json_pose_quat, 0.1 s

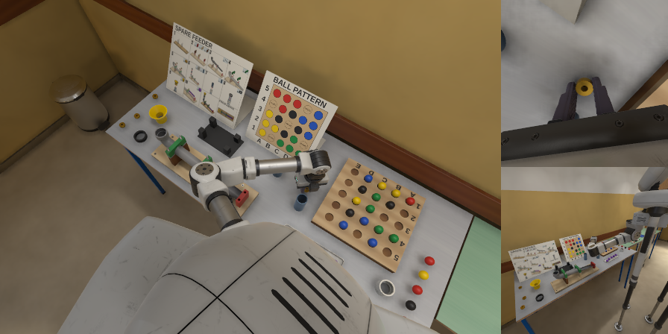R 649 -26 775, 0 0 -100, 50 -87 0, 25. Base. Camera 188 20 1770, 42 18 -89, 37 -93 -1
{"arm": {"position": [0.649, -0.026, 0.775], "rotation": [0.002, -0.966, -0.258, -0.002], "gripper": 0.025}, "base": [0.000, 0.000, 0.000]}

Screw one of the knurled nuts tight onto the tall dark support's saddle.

{"arm": {"position": [0.649, -0.026, 0.784], "gripper": 0.000}}
